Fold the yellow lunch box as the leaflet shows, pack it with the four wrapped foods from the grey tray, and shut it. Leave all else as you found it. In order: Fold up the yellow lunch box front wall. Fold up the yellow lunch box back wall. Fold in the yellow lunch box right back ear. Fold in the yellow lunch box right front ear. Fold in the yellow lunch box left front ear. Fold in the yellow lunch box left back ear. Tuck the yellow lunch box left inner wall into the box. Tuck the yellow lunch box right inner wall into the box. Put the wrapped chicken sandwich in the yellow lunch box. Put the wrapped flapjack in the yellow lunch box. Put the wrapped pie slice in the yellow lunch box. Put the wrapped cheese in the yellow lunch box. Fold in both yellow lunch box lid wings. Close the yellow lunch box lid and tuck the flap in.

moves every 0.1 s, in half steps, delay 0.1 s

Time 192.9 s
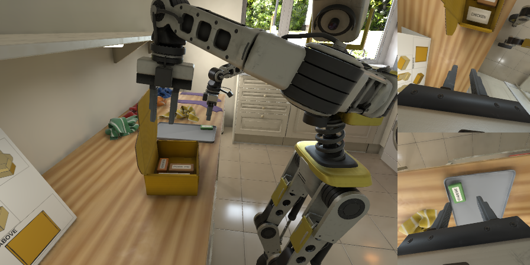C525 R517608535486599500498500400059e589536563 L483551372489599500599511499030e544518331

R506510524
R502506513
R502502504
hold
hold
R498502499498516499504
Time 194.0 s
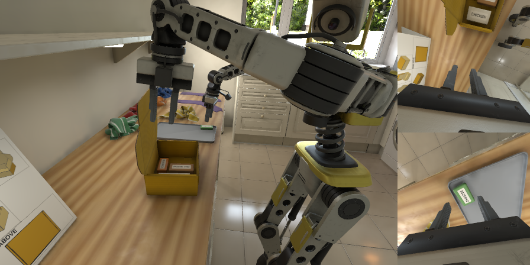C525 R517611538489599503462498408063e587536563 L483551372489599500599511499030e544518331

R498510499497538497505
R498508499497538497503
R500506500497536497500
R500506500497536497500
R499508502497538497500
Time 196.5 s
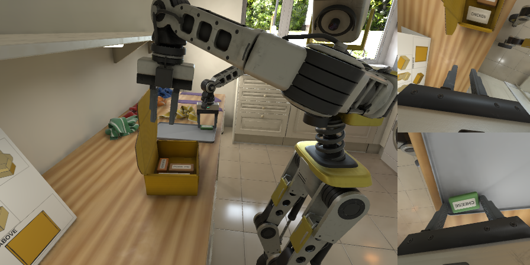C525 R516622537501600500400501502075e577538561 L483551372489599500599511500030e544518331

R500514500
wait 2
R500508500
R500506500500500506496
hold
R497506500500500503496
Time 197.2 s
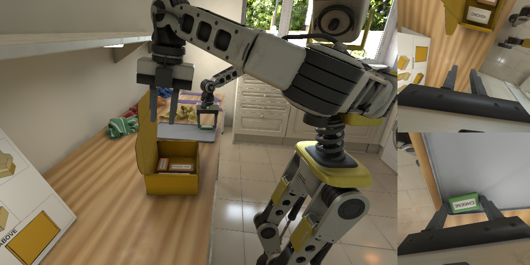C525 R516622537501600500400501502071e578538561 L483551372489599500599511499030e544518331

R497506500500500503500
hold
hold
hold
R497510500
R497512500500500503496
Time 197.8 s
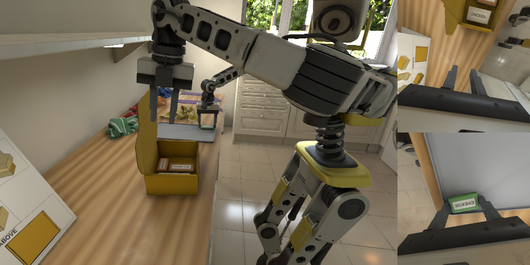C525 R516622537501600500400501502069e578538561 L483551372489599500599511499030e544518331

hold
R499512502500500503496
hold
R497512500500500503496
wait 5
R497498500
R497480500
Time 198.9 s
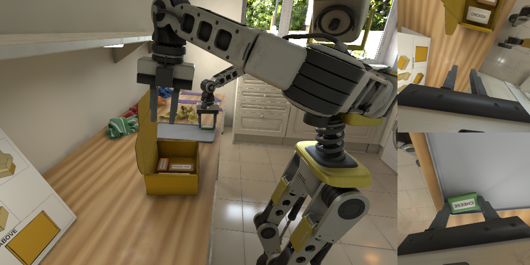C525 R516621537501600500400501502064e578538561 L483551372489599500599511500030e544518331

R495456496
R496438489
R491430477
R486430461500500500500
R482440450
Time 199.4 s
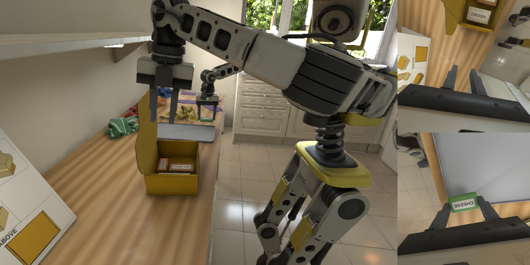C525 R514604531500600500400500502064e579536561 L483551372489599500599511499030e544518331

R480454443500498500500
R481468436
R483476432e453490483
R481482428
R479486423
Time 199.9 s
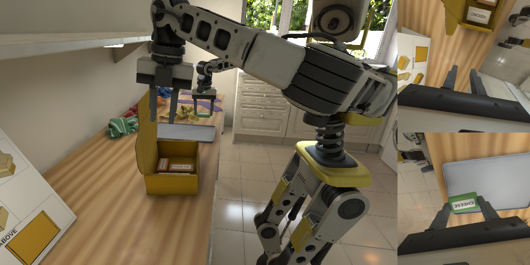C525 R509597513500600501400500501064e567534557 L483551372489599500599511499030e544518331

R476490424500498500500
R476494427
R478494428e445492463 Le499500502
R479492426499498502500
R481492425
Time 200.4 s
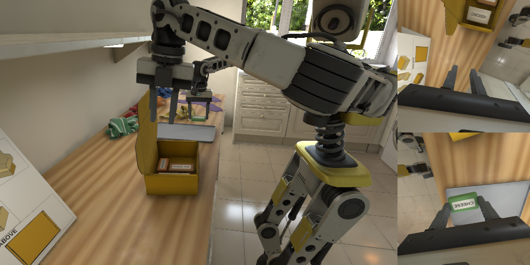C525 R503594492500600501400500500064e552532547 L483551372489599500599511499030e544518331

R482498426
R479502426
R478502428
R479502426500498500500
R479502423
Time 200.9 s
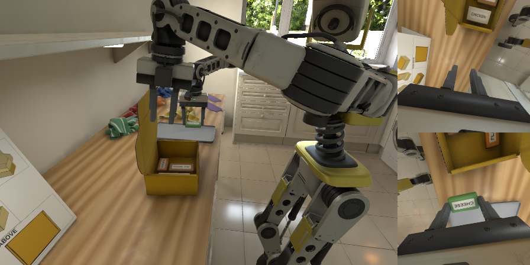C525 R498595474500600501400500499064e539533533 L483551372489599500599511499030e544518331

R479506423e462498437
R479512423
R478524428
R477538435
R481554452
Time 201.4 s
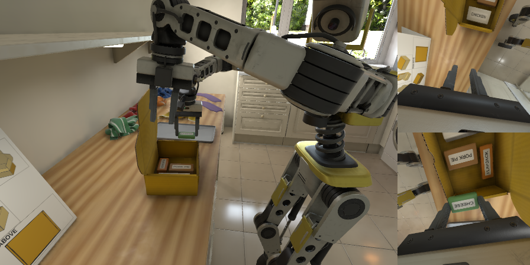C525 R491602453500600501400500499064e529536515 L483551372489599500599511499030e544518331

R486564467
R493568483
R497562492
R495554496
R496544499
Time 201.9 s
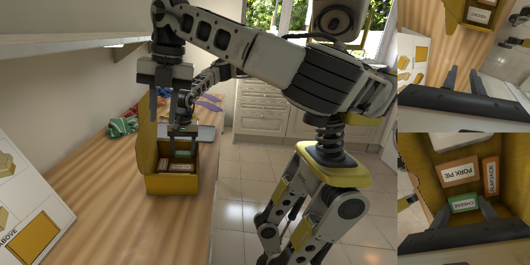C525 R489618449500600501400500499064e528545508 L483551372489599500599511499030e544518331

R499534502
R500524500
R500512500
R500504500500500500514
R500502500500500500509
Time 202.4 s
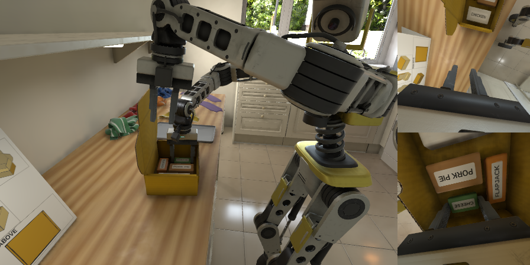C525 R489622449500600501400500499075e528547507 L483551372489599500599511499030e544518331

hold
hold
hold
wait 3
R502488501
R503472500
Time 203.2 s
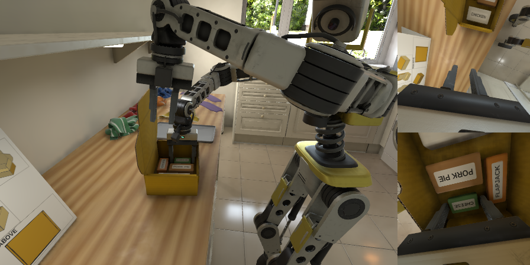C525 R489621449500600501400500499073e528547507 L483551372489599500599511499030e544518331

R500456500
R499446502
R499438504
R496434507500500500503
R495432509
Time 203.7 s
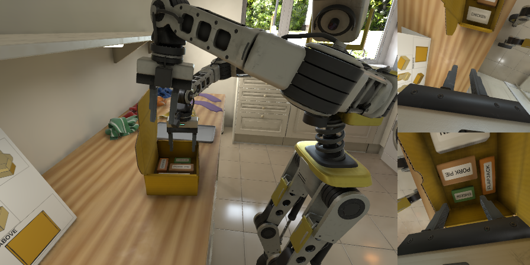C525 R489607450500600500400500499076e528539510 L483551372489599500599511499030e544518331

R495434512498500499496 L499500502
R494434513496500499500 L495494509
R491436519493500499496 L491490519
R490438523490500499500 L487486531
R490442526487500499496 L480484538504500498500
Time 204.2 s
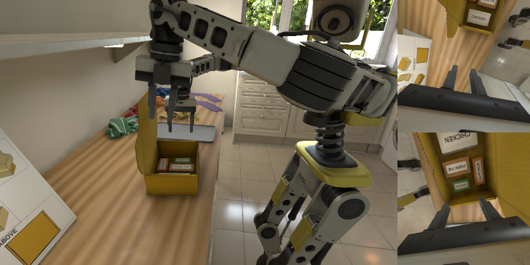C525 R487589455500600495400500499068e529532516 L481549376489599500599511499030e542517335

R487442531486500498500 L475484547514502496500
R485444532484500497496 L472488553522502496500
R484446534483500498500 L472492553528500492500
R484450534484500500496 L474494554533500489500
R478454534486500498500 L474494557535502490500
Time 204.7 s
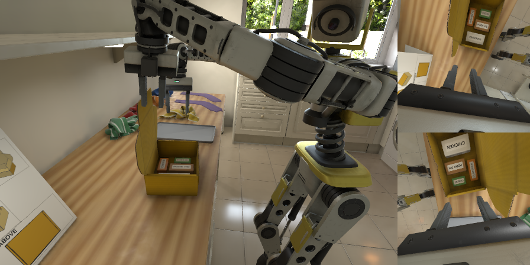C525 R483574463501598480400501499056e534528525 L474546390495598521600505501030e535518345

R468456533489500498496 L474496557535502490500
R461462532490502499500 L472500553531502492500
R457468531490500499496 L472504550525500493500
R449482525 L476504548517500496500
R446494517497500500496 L481504547508500499500
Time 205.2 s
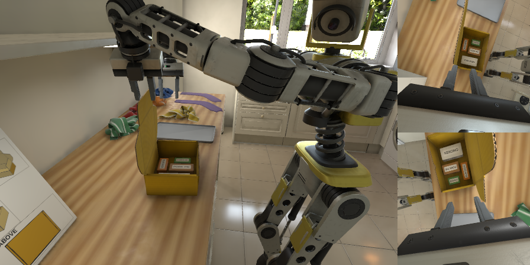C525 R471564472502596471400502499044e533526522 L466546406503589546600497499030e530521357

R452506509 L483506538503500500500
R462512507502500501496 L487504531
R473516503 L490502523
R483512501500500500496 L494502516
R490508499500502500500 L496502507
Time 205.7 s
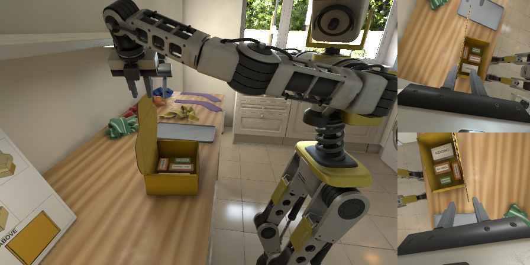C525 R463567473502596471400502498036e529526513 L464547412503588547600497499030e528520367

R494504500500502500496
hold
hold
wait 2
L493504499
R496504502500500500503
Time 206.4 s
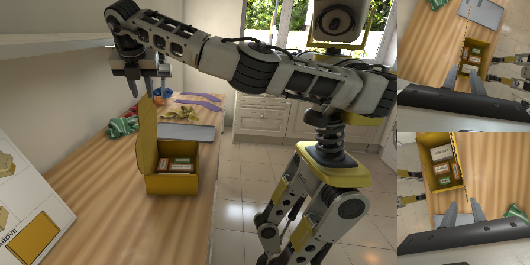C525 R463567473502596471400502499032e529526513 L464547412503588547600497499030e528520367

L493504499
R497504500501502498496
hold
R497504500500500500500
hold
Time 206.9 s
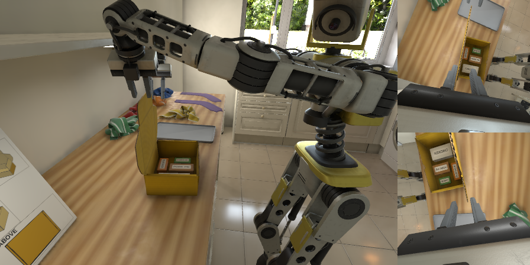C525 R463567473502596471400501499031e529526513 L463547412503589546600497499030e528520368

hold
hold
R500512500502500504511 L497502500500500500506
R506522500501500508509 L497504503
R508528497499500507500 L499518507
R505532491500500503496 L501532514
